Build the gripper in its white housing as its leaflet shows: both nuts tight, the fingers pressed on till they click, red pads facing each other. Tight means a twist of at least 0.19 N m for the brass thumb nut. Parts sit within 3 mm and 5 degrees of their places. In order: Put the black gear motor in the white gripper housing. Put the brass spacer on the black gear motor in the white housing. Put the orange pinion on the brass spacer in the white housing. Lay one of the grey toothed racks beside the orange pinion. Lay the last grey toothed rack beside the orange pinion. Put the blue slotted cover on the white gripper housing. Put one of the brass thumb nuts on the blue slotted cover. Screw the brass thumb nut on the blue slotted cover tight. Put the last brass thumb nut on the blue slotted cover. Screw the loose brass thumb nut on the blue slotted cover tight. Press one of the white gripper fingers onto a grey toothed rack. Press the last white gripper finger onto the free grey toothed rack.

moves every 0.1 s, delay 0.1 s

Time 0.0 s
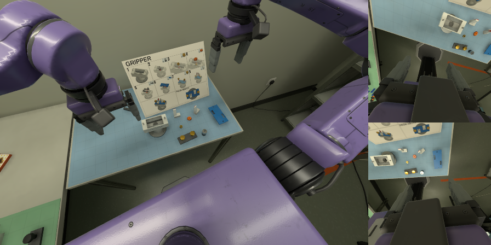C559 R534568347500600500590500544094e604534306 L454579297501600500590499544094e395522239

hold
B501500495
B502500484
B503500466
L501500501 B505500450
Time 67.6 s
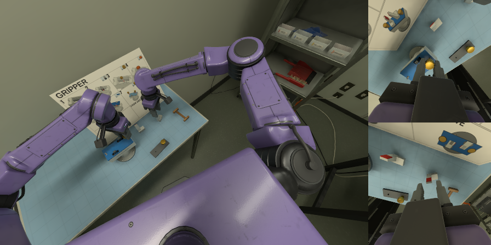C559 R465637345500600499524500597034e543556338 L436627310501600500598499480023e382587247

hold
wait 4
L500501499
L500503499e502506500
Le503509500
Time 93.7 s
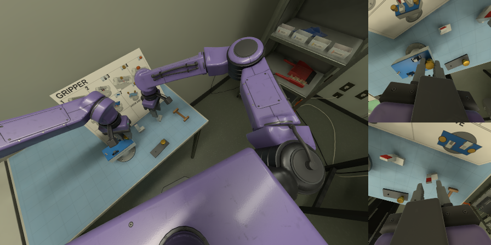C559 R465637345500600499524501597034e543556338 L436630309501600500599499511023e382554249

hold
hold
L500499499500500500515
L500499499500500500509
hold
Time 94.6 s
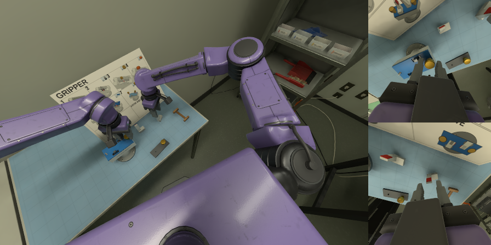C559 R465637345500600499524501597034e543556338 L436630309501600500599499512032e382554249

L500500500500455500500
L500500500500440500500
L500501500500432500500
L500500500500429500500
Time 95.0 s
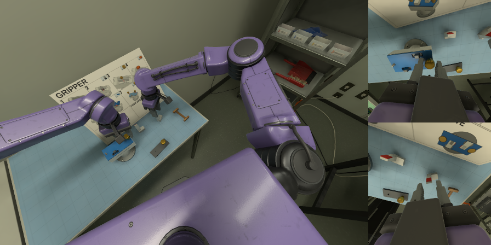C559 R465637345500600499524500597034e543556338 L436629309501600500582499558032e381556249

L500500499500428500500
L500500500500428500500e497514499
L500500499500428500500
L500501500500428500500
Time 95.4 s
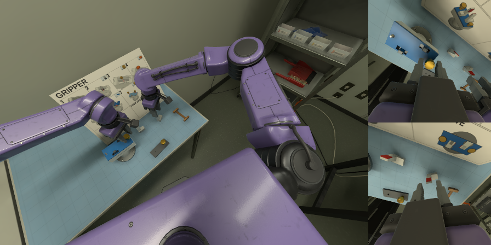C559 R465637345500600499524500597034e543556338 L437629308501600500514500599032e380560249

L500500500500428501500
L501500500500428500500
L500500500500428500500
L500500500500429500500e499514500
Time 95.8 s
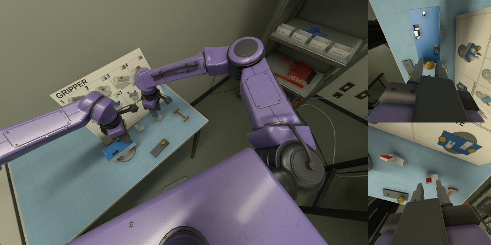C559 R465637345500600499524500597034e543556338 L437630309500600500438500578032e380564248

L500500500500429501500
L500500500500429500500
L500500500500428500500
L500500499500428500500
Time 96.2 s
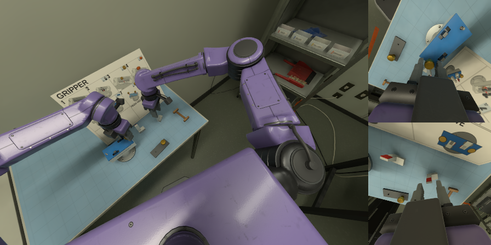C559 R465638345500600499524501597034e543556338 L438630309499600500400499510032e380569248

L500500500500428500500e499516498
L500500499500428500500
L500500500500428500500
L500500500500428501500
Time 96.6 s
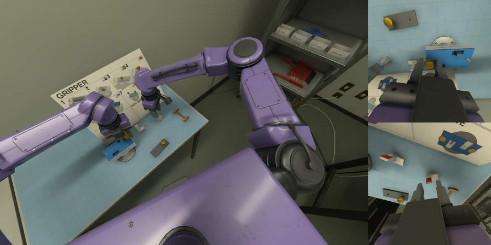C559 R465637345500600499524500597034e543556338 L437630310500600500425500434032e379573248

L501501500500428500500
L501500500500429500500
L500500500500429500500e502520499
L500500500499441500500
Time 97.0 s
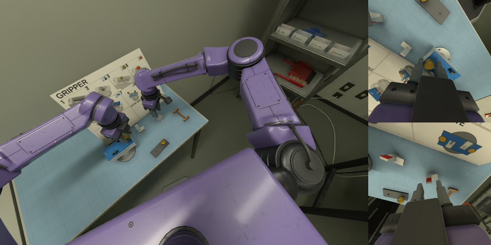C559 R465637345500600499524500597034e543556338 L437630310500600500496500400032e380578247

L500501500499462500500
L500500500
L500500500500495500500
hold
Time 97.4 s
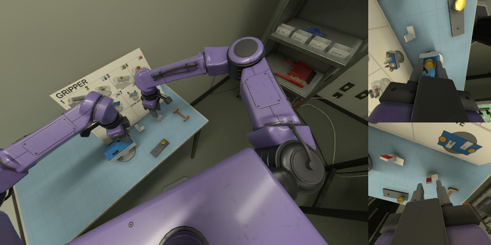C559 R465637345500600499524500597034e543556338 L436630310500600499538499408032e380581248

hold
L500500499500500500467
hold
hold
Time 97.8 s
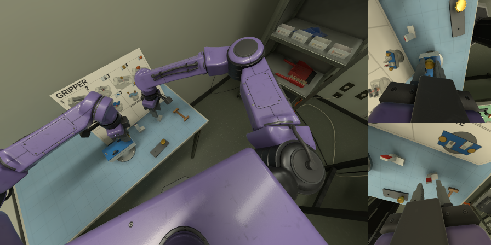C559 R465637345500600499524501597034e543556338 L436630310500600499539499408023e380581247

hold
L500500499500504500500
L501500500500523500500
L501500500500546500500
L501500500500563500500
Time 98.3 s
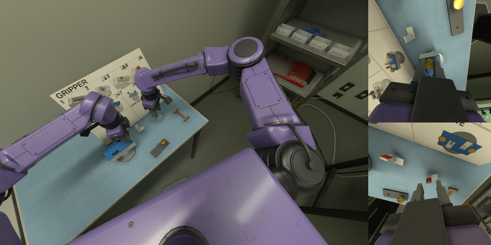C559 R465637345500600499524500597034e543556338 L437630310500600499520499402023e380580248

L501500500500571500500
L501500500500572500500
L501500499500573500500
L501500499500573500500
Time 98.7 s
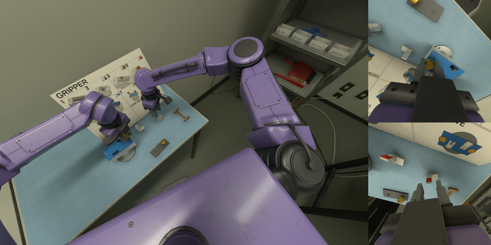C559 R465637345501600499524500597034e544556338 L437630310500600499443499418023e380574248

L501500499500573500500e500486501
L501500499500573500500
L501500499500573500500
L500499499500574500500
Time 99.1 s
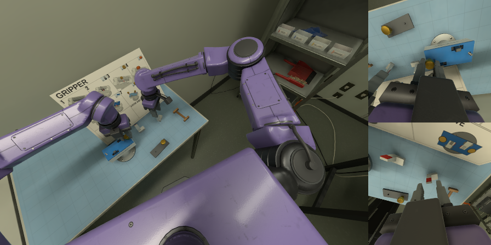C559 R465637345501600499524500597034e543556338 L438630310499600500401499486023e380569248

L500499499500573500500
L500499499500573500500e500488499
L500499499500573500500
L500499499500573500500
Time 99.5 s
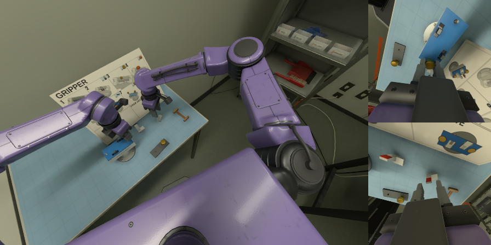C559 R465637345500600499524501597034e543556338 L438629309499600500422499563023e380564248

L500499499500573500500
L500499499500573500500
L500499499500574500500
L500499499500574500500e501491500
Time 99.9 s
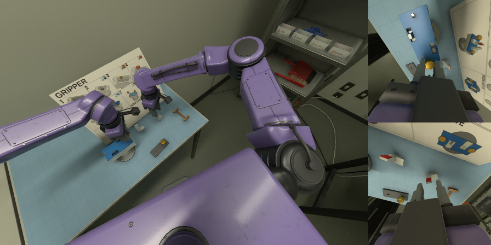C559 R465636345500600499524501597034e543556338 L437629308500600501494499600023e381559249

L500499499500573500500
L500499499500573500500
L500499499500573500500
L500499499500573500500
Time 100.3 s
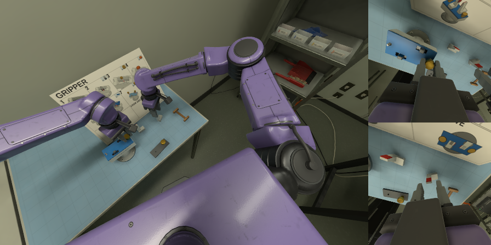C559 R465637345500600499524501597034e543556338 L436630309501600500569499572023e381557249

L500499499500570500500
L500499500500551500500
L500499500500529500500
hold
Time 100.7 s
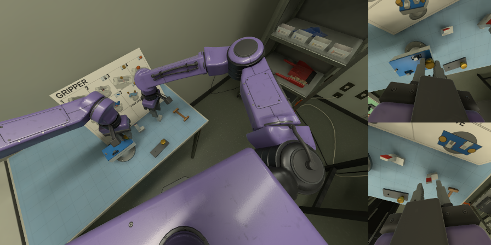C559 R465637345500600499524500597034e543556338 L436630309501600500598499518023e382554249

hold
hold
hold
hold
hold
L500498500
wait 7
L501498500500501500515
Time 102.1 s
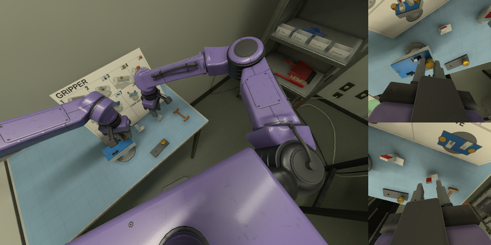C559 R465637345500600499524501597034e543556338 L436630309501600500599499516023e382554249

L501498500500501500509
hold
hold
L500500500500496500500
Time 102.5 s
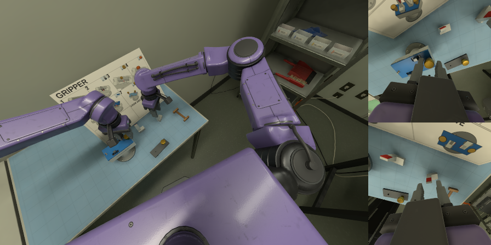C559 R465637345500600499524500597034e543556338 L436629309501600500599499515032e382553249

L499500500500489500500
L499500500500481500500
L499500499500476500500e498506499
L500500499500477500500
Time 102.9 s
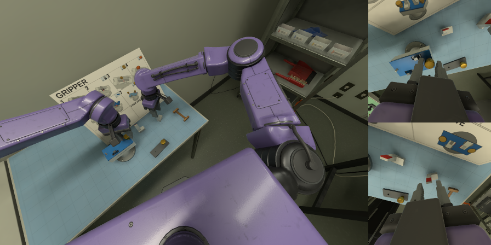C559 R465637345500600499524500597034e543556338 L436629309501600500595499531032e382554249

L500500499500484500500
hold
hold
hold
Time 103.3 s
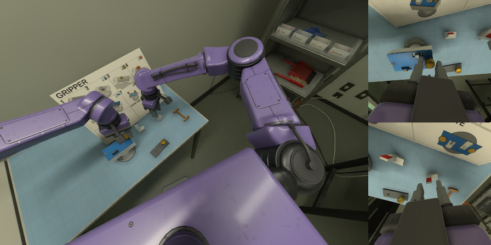C559 R465637345500600499524500597034e543556338 L436629309501600500590499544032e382555249

hold
L500500500500501500467
hold
hold
hold
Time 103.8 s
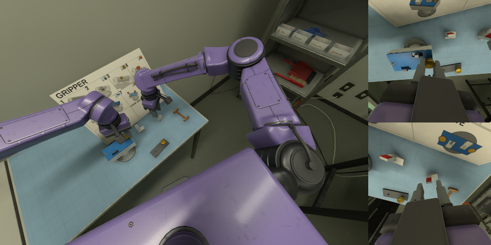C559 R465637345500600499524501597034e543556338 L436629309501600500590499544023e381555249

L500500500500506500500
L500500500500519500500
L500500500500533500500
L500500500500542500500
L500500500500539500500
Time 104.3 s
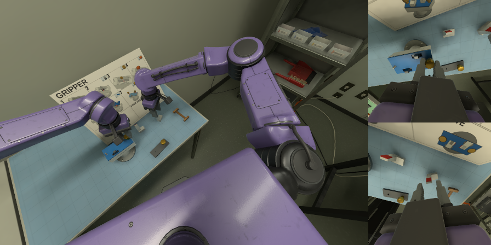C559 R465637345500600499524500597034e543556338 L436629309501600500597499524024e382554249

L500500500500526500500
hold
hold
hold
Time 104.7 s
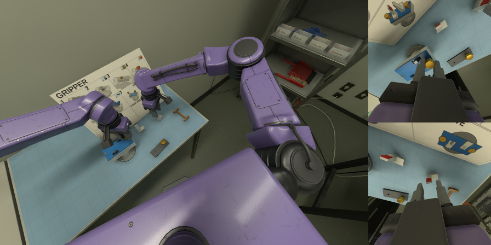C559 R465637345500600499524500597034e543556338 L436629309501600500600499496023e382553249

hold
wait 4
L501500500500501500514
L501501500500500500510
hold
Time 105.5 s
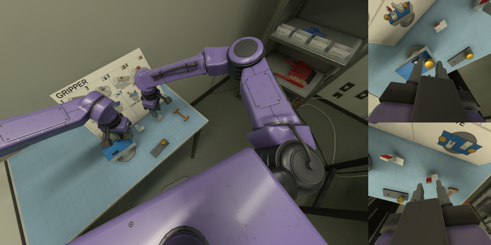C559 R465637345500600499524500597034e543556338 L436630309501600500600499495033e382553249

L500500500
hold
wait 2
R507496506 L500490500500497500500
R515491514 L500480500500492500507
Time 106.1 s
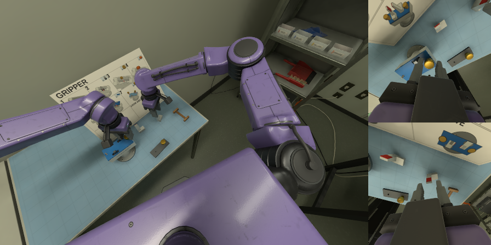C559 R465637346500600499524501597034e544556338 L436629309501600499600499496033e382553249

R526484526 L503466500500480500500
R535479535e533493500 L509461500500468500500
R541475541e536496500 L519468500500456500500
R545472544 L529483501500447500500
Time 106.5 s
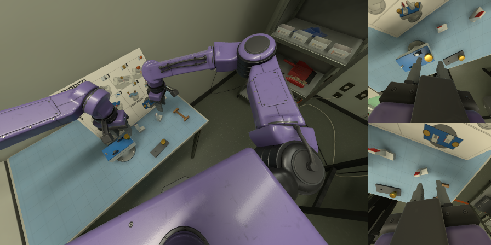C559 R475630356500600500524500597034e553554338 L438618309501600500597499526040e383548248

R547472545500500500500 L536499501500442500500e514507524
R548472546 L541509502500439500500e516513529
R547472546 L542514502500439500500e517518530
R545473545 L543515502500439500500e519518530
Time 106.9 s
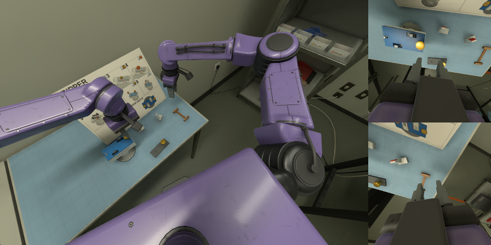C559 R490621370500600499524501597034e565552337 L451619309500600500560500580040e388551257

R540481540 L544515501500439500500e521517529
R533492533 L544515501500438499500
R522507522 L543519500501438499500
R512516512 L539524501501439500500
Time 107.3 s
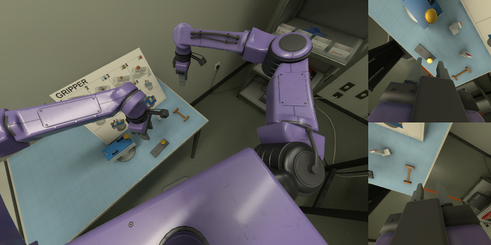C559 R501617382500600499523501597034e569553336 L466624310500600500495500600040e395557266

R505516504 L530535500501443500500
L520544500500449500500
L510545499501462499500
L504538499501476499500
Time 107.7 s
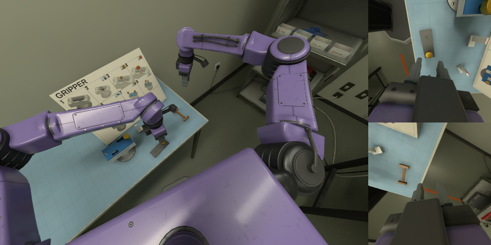C559 R503621383500600499523501597034e570554336 L474636310499600500440499580040e401567272

L501524499
L500512499500496500500
hold
R500500500
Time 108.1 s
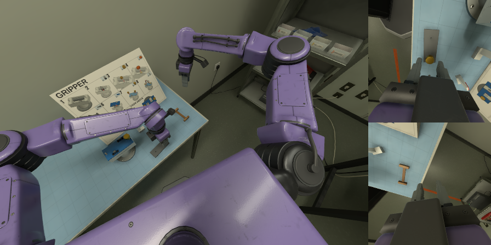C559 R503621383500600499524500597034e570554336 L475642310500600501432499574040e401571272

hold
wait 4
L500507501
L500514502
L500519502
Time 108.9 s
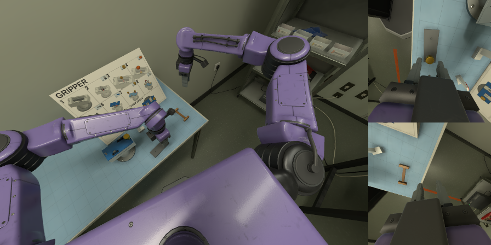C559 R503621383500600500524500597034e570554336 L475643310499600501432499574040e402572273

L500517501
L500512500
hold
hold
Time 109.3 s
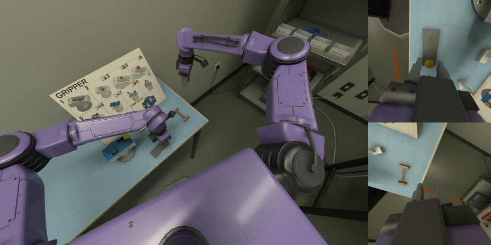C559 R503621383500600499524500597034e570554336 L475649310499600500432499574040e402574273

hold
L500500500500499500460
hold
hold
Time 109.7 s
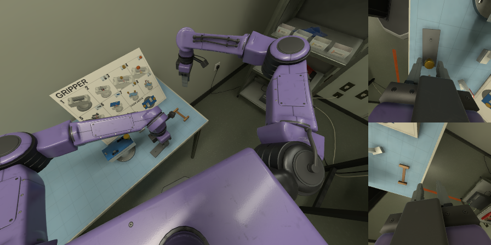C559 R503621383500600499524500597034e570554336 L475649310499600500432499573024e402574273

hold
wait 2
L499490499500496500500
L496480499500489500500
L488471496500472500500e486494490
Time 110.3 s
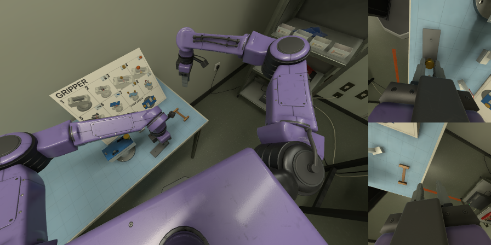C559 R503621383500600499524500597034e570554336 L475648310499600500430499572023e402573272

L479470492500456500500
L471472489500443500500
L467474488500437500500
L465475487500435500500
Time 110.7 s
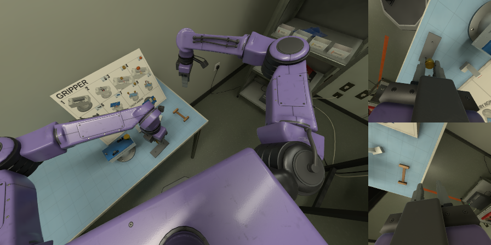C559 R503622383500600499524501597034e570554337 L468639308500600501405500531023e394573266

L464475487500434500500
L464476488499434501500
L464476488499434500500e476504470
L464476488499435500500e480505471
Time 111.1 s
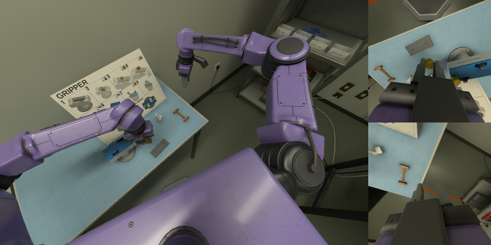C559 R503622383500600499524500597034e570555337 L457631305500600501409500459023e385573256

Re501503500 L464476488499435500500
L464476488499435500500
L465477488499434500500
L465476487499434501500
